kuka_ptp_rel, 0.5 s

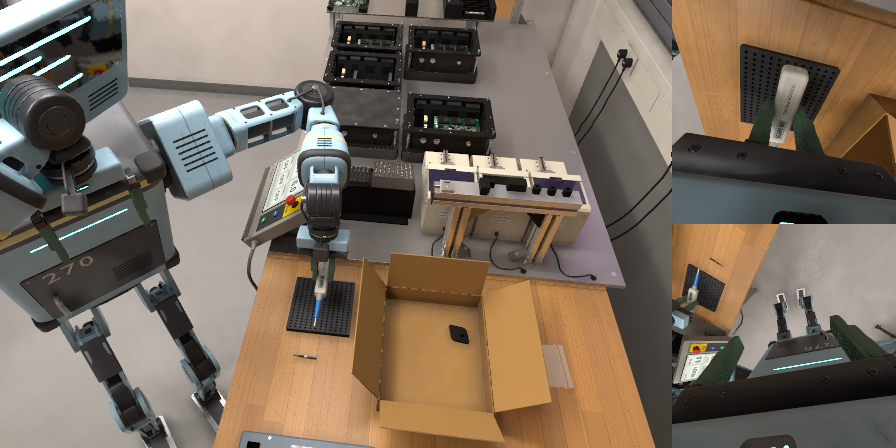R joints 140 4 -63 90 -56 115 -79, 298 22 1313, 0 0 -100, 0 -100 0, 110. L joints -37 83 49 133 -97 76 -8, 329 396 944, 13 -12 -98, 71 70 0, 25. Torso joints 460. Camera 891 -11 1851, -54 43 -73, 62 79 0

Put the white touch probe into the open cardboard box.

L: PTP_REL {A1 1.13, A2 0.29, A3 1.00, A4 -0.23, A5 1.52, A6 1.51, A7 -0.09}
L: GRIP(0.1)
